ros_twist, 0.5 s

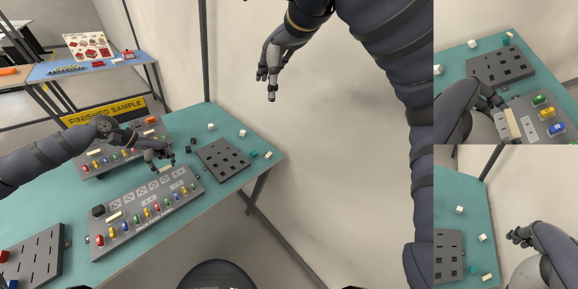R 494 -123 399, 0 0 -100, 100 0 0, 96, tips 15 -12 123, 21 106 124, 4 106 125, -13 107 122, -28 104 102. L 450 190 116, -34 -24 -91, -58 81 0, 27, tips 14 -17 124, 15 -73 125, 6 -45 63, -10 -43 56, -22 -41 51. Base. Head 0 45. Camera 131 0 551, 71 0 -71, 0 -100 0

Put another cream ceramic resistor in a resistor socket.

right_twist: {linear: {x: 0.000, y: 0.000, z: 0.000}, angular: {x: 0.00, y: 0.00, z: 0.00}}
right_gripper: {position: 0.096}
right_thumb: {thumb_x: 0.000, thumb_y: 0.000, thumb_z: 0.000}
right_index: {index_x: 0.000, index_y: 0.000, index_z: 0.000}
right_middle: {middle_x: 0.000, middle_y: 0.000, middle_z: 0.000}
right_ring: {ring_x: 0.000, ring_y: 0.000, ring_z: 0.000}
right_little: {little_x: 0.000, little_y: 0.000, little_z: 0.000}
left_twist: {linear: {x: -0.125, y: 0.094, z: -0.047}, angular: {x: -0.32, y: 0.45, z: -0.01}}
left_gripper: {position: 0.012}
left_thumb: {thumb_x: -0.001, thumb_y: 0.008, thumb_z: 0.002}
left_index: {index_x: 0.000, index_y: -0.008, index_z: 0.002}
left_middle: {middle_x: 0.000, middle_y: 0.000, middle_z: 0.000}
left_ring: {ring_x: 0.000, ring_y: 0.000, ring_z: 0.000}
left_little: {little_x: -0.001, little_y: -0.002, little_z: -0.002}
cmd_vel: {linear: {x: 0.000, y: 0.000}, angular: {z: 0.000}}
head: {pan: 0.00, tilt: 0.00}
